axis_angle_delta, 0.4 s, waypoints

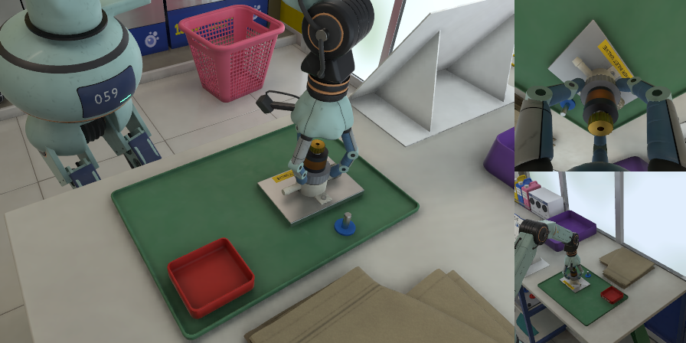R 571 52 63, 0 0 -100, -1 100 0, 51, tips 0 -33 146, 28 17 146, -30 17 146. Camera 822 -419 531, -46 58 -68, 77 64 3

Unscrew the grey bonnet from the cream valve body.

position: 0.0 0.0 0.0; rotation: 0.00 0.01 1.00 50.1; gripper: 3.6; thumb: 0.0 2.3 -0.9; index: -2.8 -1.7 -1.4; middle: 3.0 -1.4 -1.4
